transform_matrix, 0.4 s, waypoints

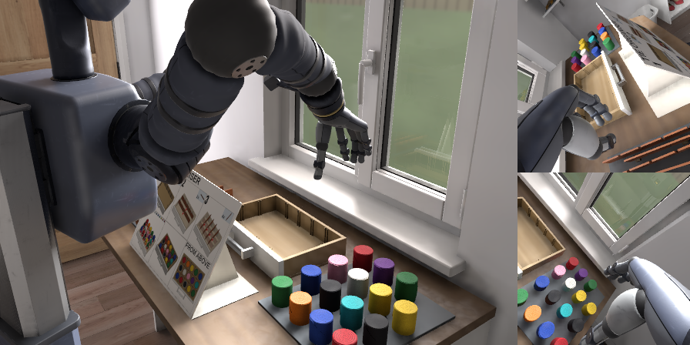R 354 -371 407, 0 0 -100, 100 0 0, 96, tips 15 -12 123, 21 106 124, 4 106 125, -13 107 122, -28 104 102. L 575 282 255, 0 -1 -100, 22 98 0, 19, tips 15 -30 124, 24 -65 126, 6 -64 125, -10 -40 66, -21 -39 60. Camera -418 -812 753, 72 59 -38, 63 -78 -2
right matrix: 0.000 1.000 0.000 0.354 1.000 0.000 0.001 -0.371 0.001 0.000 -1.000 0.407; gripper: 0.096; thumb: 0.015 -0.012 0.123; index: 0.021 0.106 0.124; middle: 0.004 0.106 0.125; ring: -0.013 0.107 0.122; little: -0.028 0.104 0.102
left matrix: -0.975 0.221 0.003 0.575 0.221 0.975 -0.005 0.282 -0.004 -0.004 -1.000 0.255; gripper: 0.019; thumb: 0.015 -0.030 0.124; index: 0.024 -0.065 0.126; middle: 0.006 -0.064 0.125; ring: -0.010 -0.040 0.066; little: -0.021 -0.039 0.060

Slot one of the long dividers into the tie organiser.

left matrix: -0.948 0.317 0.003 0.574 0.317 0.948 0.001 0.294 -0.003 0.002 -1.000 0.244; index: 0.024 -0.065 0.125; middle: 0.007 -0.064 0.125
